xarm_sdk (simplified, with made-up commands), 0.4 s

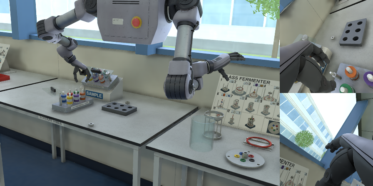R 322 -380 1152, 61 -62 -50, 35 -35 87, 96, tips 15 -12 123, 26 105 124, 5 106 125, -16 106 122, -40 102 103. L 356 570 962, 0 0 -100, -67 74 0, 45, tips 15 -17 124, 23 -77 126, 5 -77 125, -11 -40 66, -27 -38 59. Base. Camera -1190 -624 1425, 86 43 -27, 45 -89 3
right.set_servo_cartesian([322.5, -380.4, 1152.4, 119.9, 0.1, 44.8])
right.set_gripper_position(850)
right.move_thumb(15.0, -12.1, 123.1)
right.move_index(25.9, 105.5, 124.4)
right.move_middle(5.0, 106.3, 125.3)
right.move_ring(-16.1, 106.2, 121.7)
right.move_little(-39.7, 102.1, 103.2)
left.set_servo_cartesian([356.1, 569.7, 961.8, 179.9, -0.2, -137.8])
left.set_gripper_position(402)
left.move_thumb(15.0, -16.6, 124.0)
left.move_index(23.2, -76.8, 125.6)
left.move_middle(5.0, -77.3, 125.2)
left.move_ring(-11.3, -40.0, 65.6)
left.move_little(-27.1, -37.7, 59.0)
base.move(0.0, 0.0, 0.0)

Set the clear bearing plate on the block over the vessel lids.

right.set_servo_cartesian([322.8, -378.7, 1151.8, 120.0, 0.1, 44.8])
right.move_thumb(15.0, -11.9, 123.1)
right.move_index(25.9, 105.4, 124.4)
right.move_middle(5.0, 106.2, 125.3)
right.move_ring(-16.1, 106.2, 121.8)
right.move_little(-39.7, 102.0, 103.2)
left.set_servo_cartesian([356.5, 571.8, 962.8, 179.9, -0.1, -137.8])
left.set_gripper_position(401)
left.move_thumb(14.9, -16.2, 124.1)
left.move_index(22.8, -76.6, 125.5)
left.move_middle(5.0, -77.7, 125.2)
left.move_ring(-11.4, -40.0, 65.7)
left.move_little(-27.2, -37.7, 58.9)
base.move(6.5, 63.8, 0.0)
